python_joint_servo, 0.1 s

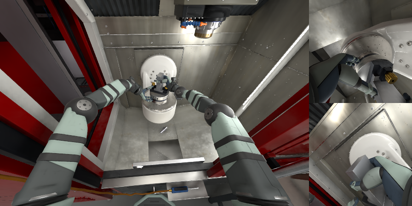R joints 100 4 16 39 -38 13 57, 774 -16 1194, 27 96 -2, 96 -27 1, 39, tips 11 14 105, 16 73 107, 3 58 104, -11 67 102. L joints 104 10 52 46 20 -36 103, 732 22 1105, 55 -81 -19, 10 -16 98, 81, tips 13 10 103, 18 -86 105, 4 -91 105, -11 -93 101. Torso joints 828. Base. Head 0 43. Camera 144 -2 1565, 72 0 -69, 0 -100 0
right.servo_j([1.742, 0.072, 0.283, 0.688, -0.656, 0.222, 1.002])
right.gripper.move(0.039)
right.move_thumb(0.011, 0.014, 0.105)
right.move_index(0.016, 0.073, 0.107)
right.move_middle(0.003, 0.058, 0.104)
right.move_ring(-0.011, 0.067, 0.102)
left.servo_j([1.812, 0.166, 0.908, 0.805, 0.355, -0.632, 1.793])
left.gripper.move(0.081)
left.move_thumb(0.013, 0.010, 0.103)
left.move_index(0.018, -0.086, 0.105)
left.move_middle(0.004, -0.091, 0.105)
left.move_ring(-0.011, -0.093, 0.101)
torso.move(0.828)
base.move(0.000, 0.000, 0.000)
head.move(0.001, 0.757)

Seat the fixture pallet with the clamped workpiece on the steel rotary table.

right.servo_j([1.752, 0.071, 0.274, 0.698, -0.651, 0.229, 0.989])
right.gripper.move(0.024)
right.move_thumb(0.013, 0.047, 0.098)
right.move_index(0.016, 0.055, 0.107)
right.move_middle(0.004, 0.047, 0.101)
right.move_ring(-0.011, 0.063, 0.102)
left.servo_j([1.819, 0.175, 0.896, 0.816, 0.350, -0.651, 1.774])
left.gripper.move(0.080)
left.move_index(0.017, -0.074, 0.107)
left.move_middle(0.003, -0.099, 0.103)
left.move_ring(-0.011, -0.090, 0.102)
head.move(-0.001, 0.757)
